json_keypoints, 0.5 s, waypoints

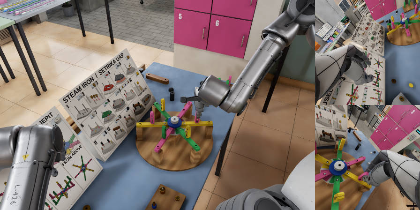R 551 8 149, 4 -3 -100, 87 -49 4, 0, tips 17 39 134, 18 61 135, 7 49 68, -11 46 60. L 483 533 244, 0 0 -100, -92 40 0, 32, tips 15 -27 134, 25 -75 135, 7 -75 135, -11 -44 71. Base. Camera -8 464 804, 68 -34 -66, -46 -89 -2
{"right": {"points": [546.4, 11.1, 268.5, 542.2, 12.9, 148.1, 559.6, 3.0, 149.0], "thumb": [16.7, 39.2, 133.8], "index": [17.7, 60.8, 135.3], "middle": [6.8, 48.7, 67.9], "ring": [-10.9, 46.4, 59.9]}, "left": {"points": [482.6, 532.6, 364.0, 459.0, 543.0, 244.0, 506.8, 522.1, 244.1], "thumb": [14.6, -26.5, 134.2], "index": [25.3, -74.8, 135.1], "middle": [6.7, -75.2, 135.4], "ring": [-10.8, -43.6, 71.4]}, "base": [0.0, 0.0, 0.000]}

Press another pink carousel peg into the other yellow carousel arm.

{"right": {"points": [548.0, 11.0, 273.3, 543.3, 12.7, 153.0, 560.7, 2.8, 153.8], "thumb": [19.5, 66.0, 122.2], "index": [22.5, 33.7, 122.3], "middle": [6.7, 48.6, 67.7], "ring": [-10.8, 46.2, 60.2]}, "left": {"points": [483.6, 532.7, 363.6, 460.1, 543.0, 243.5, 507.9, 522.2, 243.7], "thumb": [14.4, -25.8, 134.2], "index": [25.3, -74.0, 135.1], "middle": [6.7, -75.6, 135.4], "ring": [-10.8, -43.6, 71.5]}, "base": [-0.1, 0.2, 0.000]}
